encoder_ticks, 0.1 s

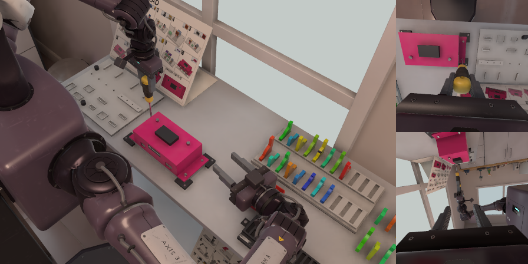R joints 86 100 -116 110 -10 70 54, 374 -269 237, 14 99 -6, -99 14 4, 50. L joints 116 31 -114 108 -74 18 162, 453 117 197, -1 0 -100, 4 100 0, 31. Torso joints 819. Base. Camera -76 -599 1038, 46 44 -77, 69 -73 0
3025,3185,734,3301,1940,2845,2659,50,3365,2403,754,3275,1205,2251,3897,31,819,0,0,2048

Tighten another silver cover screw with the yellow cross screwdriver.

3025,3185,733,3300,1940,2846,2659,50,3365,2402,754,3274,1205,2252,3897,0,819,0,0,2048
